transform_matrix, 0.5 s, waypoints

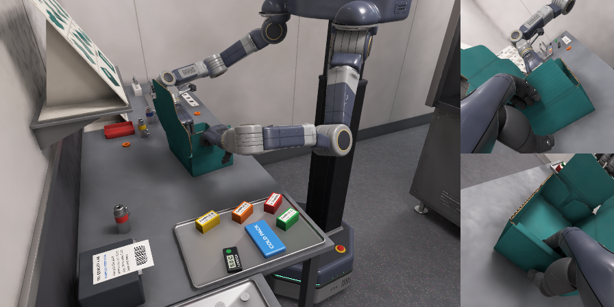R 527 -122 24, 0 3 -100, -12 99 3, 3, tips 16 40 123, 24 58 126, 4 58 126, -11 57 121, -27 56 109. L 518 159 104, 2 -47 -88, -4 88 -47, 57, tips 15 -11 125, 21 -83 126, 4 -83 126, -13 -83 122, -28 -86 110. Base. Camera 840 926 570, -37 -79 -50, -89 45 -4
right matrix: -0.993 -0.118 -0.002 0.527 -0.118 0.992 0.034 -0.122 -0.002 0.034 -0.999 0.024; gripper: 0.003; thumb: 0.016 0.040 0.123; index: 0.024 0.058 0.126; middle: 0.004 0.058 0.126; ring: -0.011 0.057 0.121; little: -0.027 0.056 0.109
left matrix: -0.999 -0.044 0.023 0.518 -0.049 0.882 -0.470 0.159 0.000 -0.470 -0.883 0.104; gripper: 0.057; thumb: 0.015 -0.011 0.125; index: 0.021 -0.083 0.126; middle: 0.004 -0.083 0.126; ring: -0.013 -0.083 0.122; little: -0.028 -0.086 0.110
base: 0.000 0.000 0.000

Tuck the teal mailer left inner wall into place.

right matrix: -0.993 -0.117 -0.002 0.527 -0.117 0.993 0.034 -0.122 -0.002 0.034 -0.999 0.023; gripper: 0.000; thumb: 0.016 0.070 0.107; index: 0.019 0.036 0.115; middle: 0.005 0.052 0.124; ring: -0.011 0.053 0.119; little: -0.027 0.055 0.109
left matrix: -0.998 -0.057 0.029 0.514 -0.064 0.881 -0.469 0.119 0.002 -0.470 -0.883 0.101; gripper: 0.058; middle: 0.004 -0.082 0.126; little: -0.028 -0.085 0.110
